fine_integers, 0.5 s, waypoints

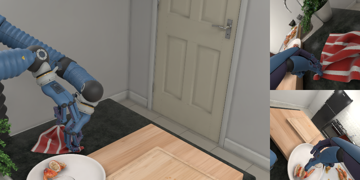R 584 -441 1130, -2 2 -100, 84 -55 -3, 38, tips 15 15 145, 24 68 142, 7 68 142, -9 31 70. L 590 -295 933, 1 3 -100, 54 84 3, 0, tips 14 -30 144, 24 -43 142, 6 -43 143, -10 -36 58. Camera 818 -1485 1777, 0 90 -44, 100 2 3
58362,-44120,112998,-27390,-14850,193,3793,1500,1519,14454,2363,6806,14198,661,6819,14191,-880,3121,7043,58994,-29508,93332,8910,30076,530,0,1440,-2978,14400,2381,-4299,14219,610,-4259,14276,-958,-3623,5788

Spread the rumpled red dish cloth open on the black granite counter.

55332,-36919,107230,-27962,-13721,173,3844,1508,1496,14453,2362,6824,14203,665,6835,14197,-876,3113,7042,64525,-27114,93385,4201,31094,489,42,1548,-4455,14309,2203,-3709,13976,548,-3485,13873,-961,-3630,5791
